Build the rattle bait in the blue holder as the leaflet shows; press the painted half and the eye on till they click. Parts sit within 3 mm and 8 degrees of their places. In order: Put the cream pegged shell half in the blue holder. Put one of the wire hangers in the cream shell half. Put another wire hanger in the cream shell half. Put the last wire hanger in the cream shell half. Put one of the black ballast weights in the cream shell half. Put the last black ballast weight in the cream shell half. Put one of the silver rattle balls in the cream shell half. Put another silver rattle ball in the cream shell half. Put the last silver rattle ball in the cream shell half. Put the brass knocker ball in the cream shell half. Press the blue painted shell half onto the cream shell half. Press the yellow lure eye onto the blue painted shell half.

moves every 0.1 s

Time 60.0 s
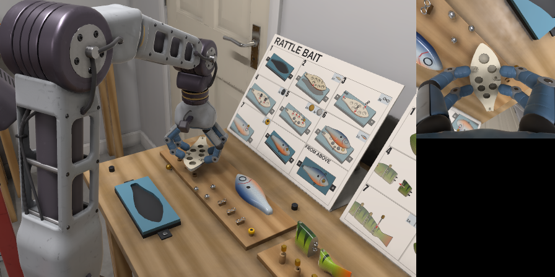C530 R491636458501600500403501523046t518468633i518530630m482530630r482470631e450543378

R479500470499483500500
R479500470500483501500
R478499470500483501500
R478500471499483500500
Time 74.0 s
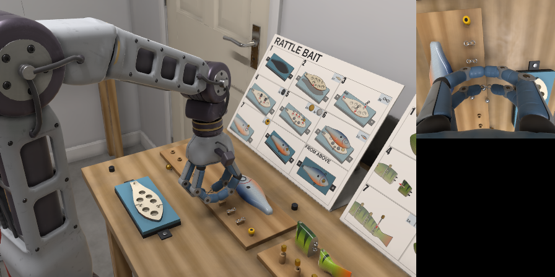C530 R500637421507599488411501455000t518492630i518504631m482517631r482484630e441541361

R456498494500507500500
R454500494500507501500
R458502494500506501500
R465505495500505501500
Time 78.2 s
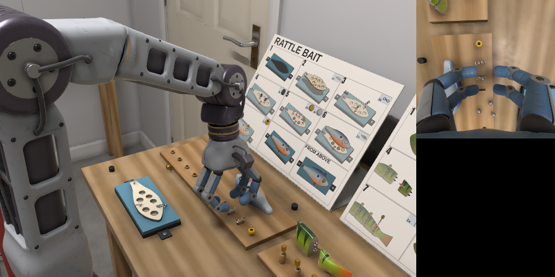C530 R512638415510598483413500451025t518480631i518521630m482520631r482480631e443541363

R512510499499498499500
R504509500
R500506500
hold
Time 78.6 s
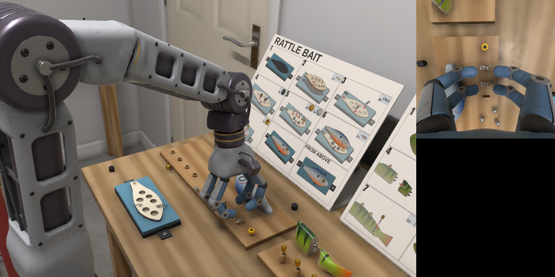C530 R514641414510598482413500450025t518480631i518521630m482520631r482480631e445541365

R500500500
hold
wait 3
R500506500
R500510500
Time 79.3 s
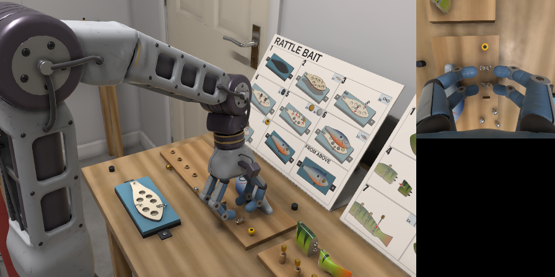C530 R514642415511598482413500450025t518480631i518521630m482520631r482480631e446541366

R500507500
hold
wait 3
Rt500504500i500497500m500497500r500503500
Rt500505500i500495500m500495500r500505500
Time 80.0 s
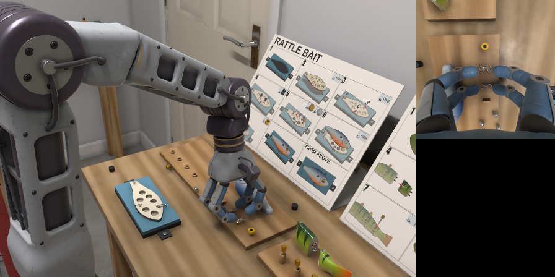C530 R514643415511598482413500450022t518482631i518519630m482519631r482481630e446541366

Rm500495500
Rt500503500i500495500m500495500r500505500
Rt500502500i500495500m500495500r500505500
Rt500503500i500495500m500500499r500500499
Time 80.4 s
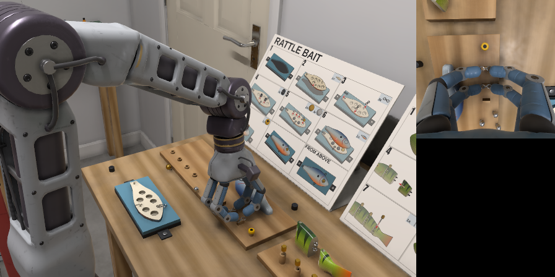C530 R514643415511598482413500450012t518486631i518513630m482516632r482484632e446541366

Rt500503500i500495500m500500499r500500499
Rt500504500i500495500
Rt500504500i500495500
R500501500500499500500t500504500i500495500
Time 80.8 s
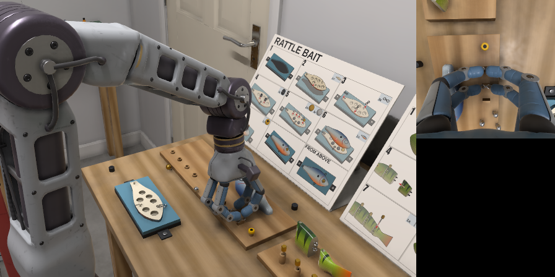C530 R514643415511598482414500450001t518490631i518508631m482516631r482484631e446541366

Rt500503500i500495500
Rt500503500i500497500
Rt500504500
hold
Rt500500498i500496497m500496498r500503498
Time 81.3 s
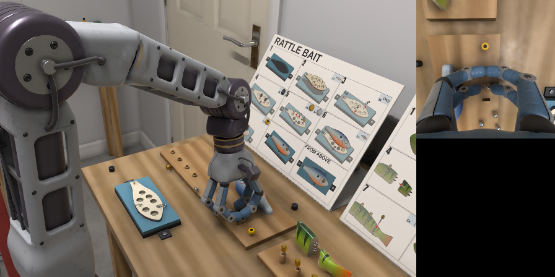C530 R514644415511598482414500449000t518494632i518506632m482516631r482484631e446541366

Rt500500498r500504498
Rt500501498i500494497m500495498r500505498
hold
hold
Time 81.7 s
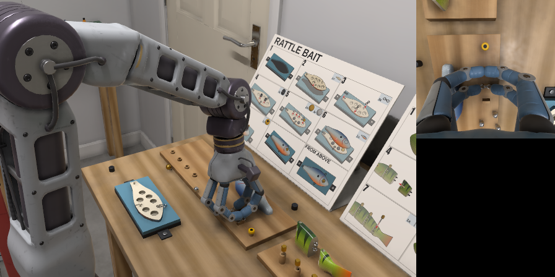C530 R514644415511598482414500449000t518492631i518504630m482516631r482484631e446541366

hold
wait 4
R500496500
R499488500
R491484500
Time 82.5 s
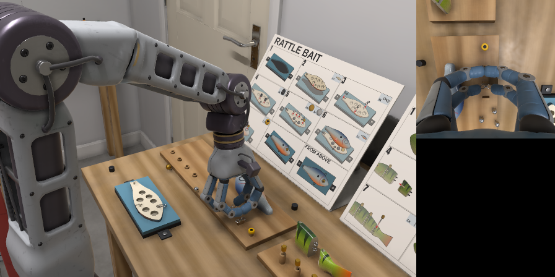C530 R513640415511598482414500449000t518492631i518504631m482516631r482484631e445541365

R479483501
R466487502
R455494504500501500500
R450499503
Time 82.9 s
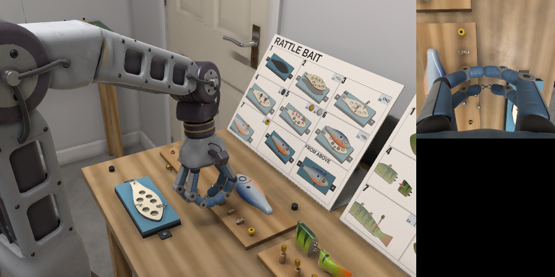C530 R497636416511598482414501450000t518492631i518504631m482516631r482484631e438541357

R448501502
R448501502
R448501503
R453503502
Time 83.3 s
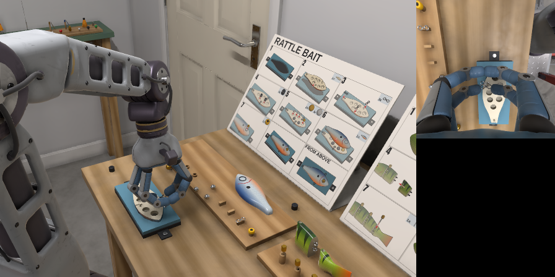C530 R475636417512598482414501450000t518492631i518504631m482516631r482484631e435543346

R460506502
R471509501
R485510501
R495509500
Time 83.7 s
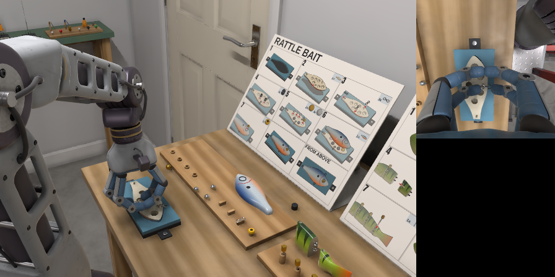C530 R465640417511598482414501450000t518492631i518504631m482516631r482484631e438543343

R499506500
hold
hold
hold
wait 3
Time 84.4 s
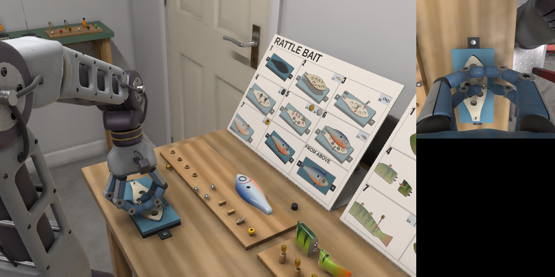C530 R464641417511598482413500450000t518492631i518504631m482516631r482484631e438543343

R500502501500501500500
R499504501
R499504501500501500500
R500503500
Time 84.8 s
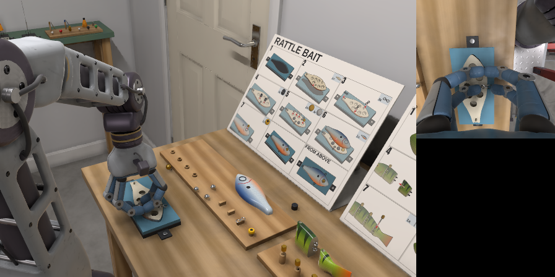C530 R464643417510598482413500451000t518492631i518504631m482516631r482484631e438543344

hold
hold
hold
Rt500501499i500498499m500496499r500504499
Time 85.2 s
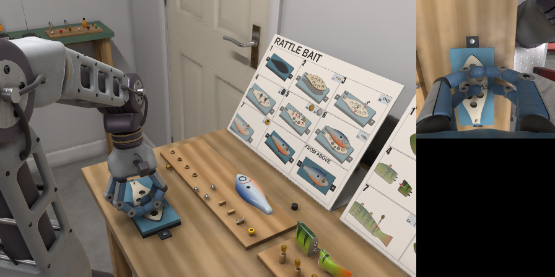C530 R464643417510598482413500451000t518492631i518504631m482516631r482484631e438543344

Rt500496500i500505500m500499499r500501499
Rt500489501i500513500m500503500r500497500
Rt500489500i500515500m500504500r500496500
Rt500492500i500512500m500504500r500495500
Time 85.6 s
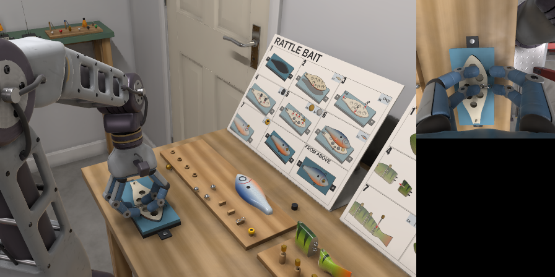C530 R464643417510598482413500451018t518482631i518516631m482519631r482482631e438543344

Rr500497500
hold
hold
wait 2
R502495500
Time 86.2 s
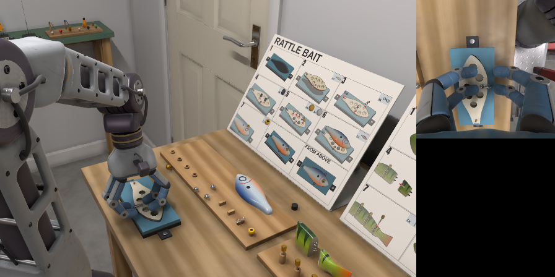C530 R464643417510598482413500451024t518480631i518520631m482521631r482480630e438543344

R505486499
R515483497
R531486494
R543492492
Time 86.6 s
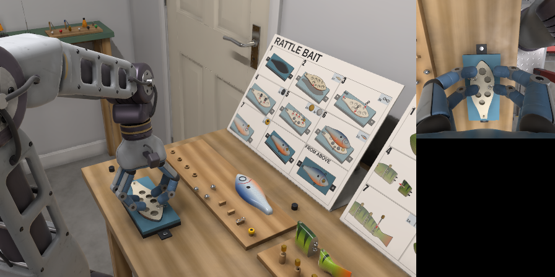C530 R472637416510598482413500451024t518480631i518520631m482521631r482479630e436543343

R549496491500499500500
R552499490
R554501489
R554501489
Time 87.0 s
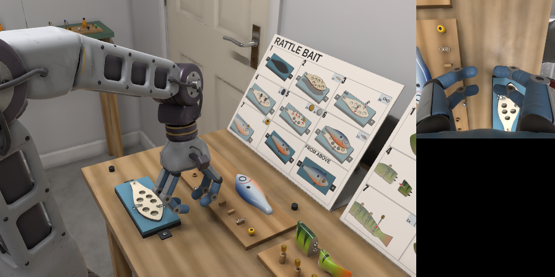C530 R494636412509598483413499451024t518480631i518520631m482521631r482479630e434542352

R553501490
R548503491499499499500
R541506492
R529508494
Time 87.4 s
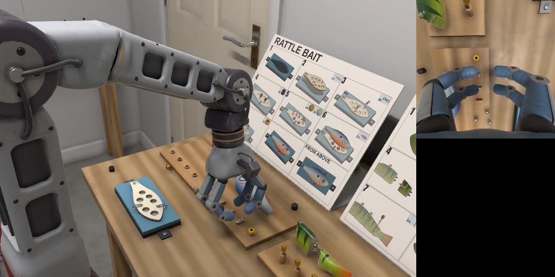C530 R514637407509598482413499450024t518480631i518520631m482521631r482479630e441541362

R515511497
R505510499
R501506500
hold
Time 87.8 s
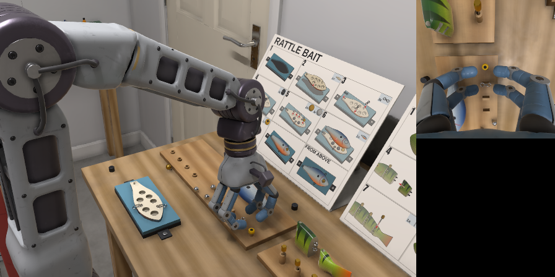C530 R518641407510598482413500450024t518480631i518520631m482521631r482479630e444541364

R500501500
hold
hold
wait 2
R500505501
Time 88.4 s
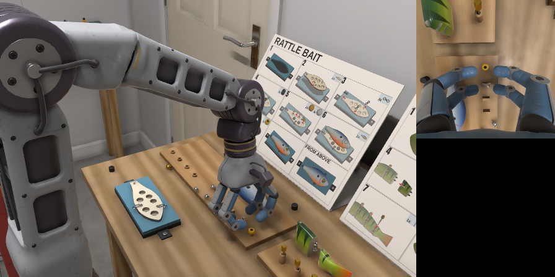C530 R518641407510598482413500450024t518480631i518520631m482521631r482479630e444541364

R499509501500499499500
R499507501
hold
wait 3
Rt500506500i500497500m500496500r500503500
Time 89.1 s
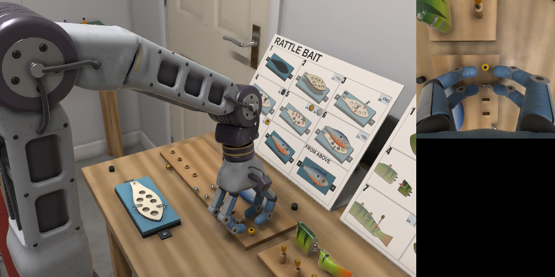C530 R518644407511598482414500449024t518480631i518520631m482521631r482479630e445541365

Rt500507500i500495500m500495500r500505500
Rm500495500
Rt500503500i500495500m500495500r500505500
Rt500502500i500495500m500495500r500505500
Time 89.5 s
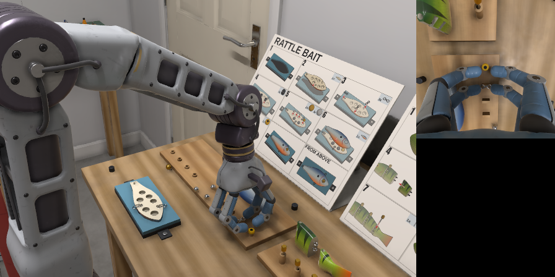C530 R518644407511598482414500449013t518487631i518515631m482516631r482483631e445541365

Rt500502500i500495500m500500499r500500499
Rt500503499i500495500m500500499r500500499
Rt500504500i500495500
Ri500495500
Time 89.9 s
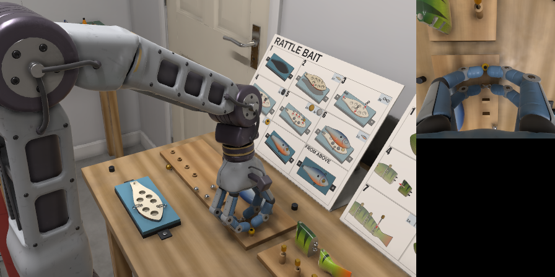C530 R518644407511598482414500449004t518490630i518510631m482516631r482483631e445541365

Rt500503500i500495500
Rt500503500i500496500
Rt500504500
hold
Rt500500499i500496498m500497499r500503499
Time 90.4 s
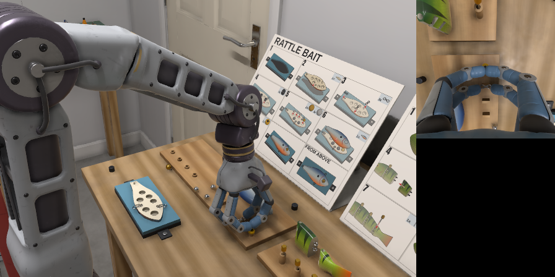C530 R518644407511598482414500449000t518494632i518506632m482516631r482483631e445541365

Rt500500497i500496497m500496498
Rt500501497i500495497m500495498r500505498
Rt500502498
Rr500505498
